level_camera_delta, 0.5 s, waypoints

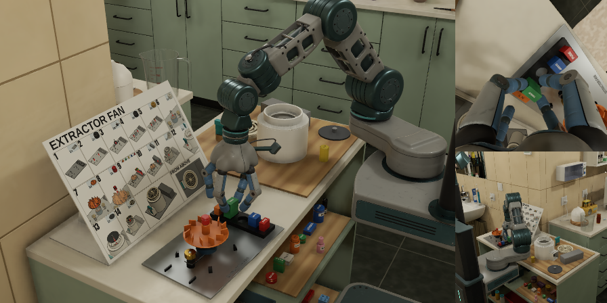R 0 740 1125, -6 100 -7, -58 -9 -81, 30, tips 0 -22 158, 33 0 158, 0 27 161, -62 0 157. Base. Camera 797, -1 47 88, 100 1 0

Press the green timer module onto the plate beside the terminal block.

R500504500500500499485t500504498i500500500m500493498r500500500 B500500500
